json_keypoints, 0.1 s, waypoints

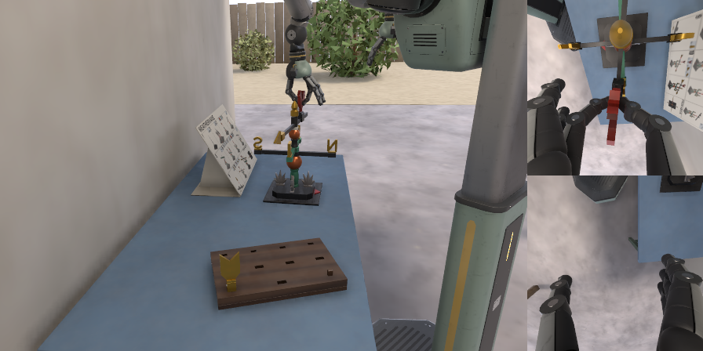R 459 -373 453, 0 0 -100, 76 65 0, 126, tips 0 -75 145, 23 74 147, 0 74 147, -23 74 147. L 576 -1 332, -6 -5 -100, 87 48 -8, 3, tips 0 12 144, 23 -78 145, 0 -9 147, -23 -78 145. Base. Camera -438 1051 609, 71 -60 -36, -65 -76 -2
{"right": {"points": [459.5, -372.3, 572.8, 403.5, -419.6, 453.0, 515.2, -325.4, 452.7], "thumb": [0.0, -75.3, 145.1], "index": [23.0, 73.7, 146.7], "middle": [0.0, 73.7, 146.7], "ring": [-23.0, 73.7, 146.7]}, "left": {"points": [583.8, 5.3, 452.0, 586.3, 4.5, 331.4, 566.0, -6.7, 333.3], "thumb": [0.0, 11.7, 144.3], "index": [23.0, -77.8, 144.8], "middle": [0.0, -9.2, 146.7], "ring": [-23.0, -78.1, 144.7]}, "base": [0.0, 0.0, 0.000]}

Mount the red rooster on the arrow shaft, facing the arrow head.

{"right": {"points": [459.7, -371.4, 573.0, 403.8, -418.8, 453.1, 515.4, -324.6, 452.8], "middle": [0.0, 73.6, 146.8], "ring": [-23.0, 73.6, 146.8]}, "left": {"points": [581.3, 2.8, 451.8, 582.1, 1.2, 331.4, 564.3, -7.8, 333.1], "thumb": [0.0, -5.8, 136.0], "index": [23.0, -78.1, 144.6], "middle": [0.0, 18.8, 130.8], "ring": [-23.0, -78.2, 144.7]}, "base": [0.0, -0.1, 0.000]}
